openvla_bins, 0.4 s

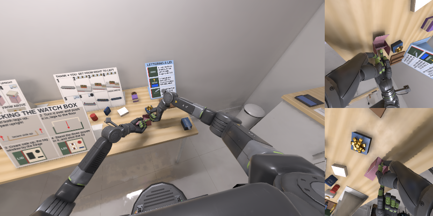R -111 57 726, -95 32 6, 25 62 74, 0, tips 33 78 95, 29 110 122, 5 41 64, -10 38 59, -22 37 55. L -103 55 670, 68 -62 38, -9 -59 -80, 0, tips 33 -78 95, 28 -108 122, 5 -41 64, -10 -38 58, -22 -37 55. Base. Camera 654, 0 -68 -73

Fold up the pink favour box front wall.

125 134 133 128 128 128 0 128 128 128 128 128 128 128 128 128 128 128 128 128 128 128 128 128 128 128 128 128 0 128 128 128 128 127 128 128 128 128 128 128 128 128 128 128 128 128 128
